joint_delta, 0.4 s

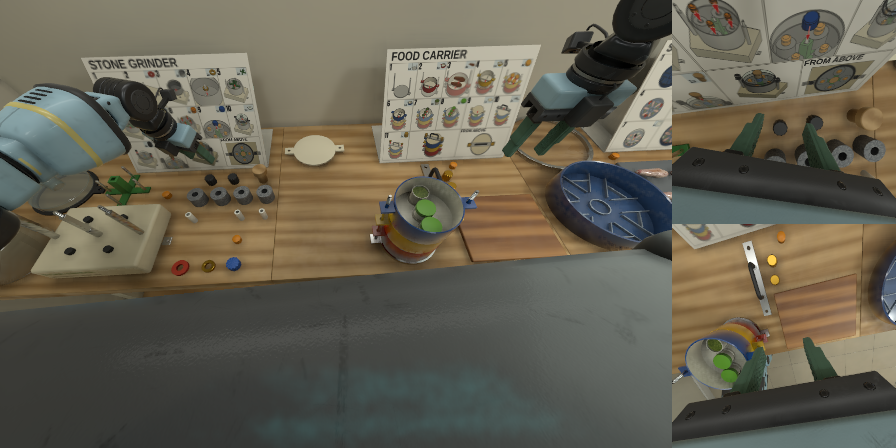R joints 134 70 -105 107 99 -94 39, 446 -397 257, 0 0 -100, -4 -100 0, 52. L joints 99 39 -85 60 84 -66 -1, 671 329 94, 27 -11 -96, -38 -92 0, 55. Torso joints 453. Base. Head -6 60. Camera 152 -8 551, 49 -5 -87, -10 -99 0

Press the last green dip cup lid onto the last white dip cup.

R500499500499500500500500 L500499500498501500498500 B501566500 E501500
